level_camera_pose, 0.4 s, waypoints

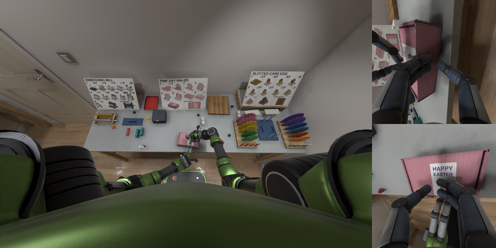R 32 953 324, -36 93 9, 92 37 -15, 10, tips 0 -14 146, 12 13 147, -12 13 146. L 30 1013 251, 22 61 76, -11 79 -61, 9, tips 0 14 145, 12 -13 147, -12 -13 147. Base. Head 0 64. Camera 1048, 0 90 43, 100 0 0
R508738331464593509592537485010t500500500i500500500m500500500 L507753313522561576489579439009t500500500i500500500m500500500 B500500500 E500500

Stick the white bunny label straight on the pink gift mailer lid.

R508738332464593509592537485010
